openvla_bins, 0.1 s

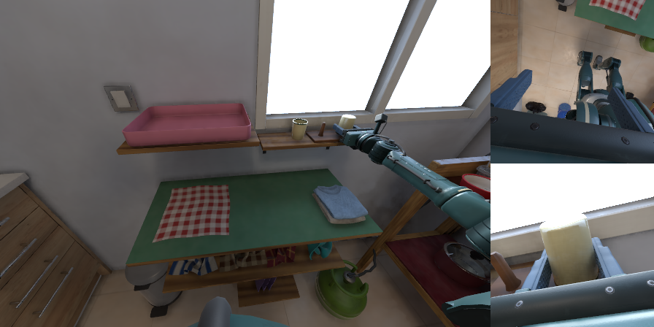R 405 -153 696, -14 -57 81, 99 -9 11, 54. L -333 -62 113, 0 82 57, 99 -8 11, 110. Base. Head -8 35. Camera 548, 0 -82 -58

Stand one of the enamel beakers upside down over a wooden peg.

128 129 129 128 128 128 102 128 128 128 128 128 128 255 128 128 128 128 128
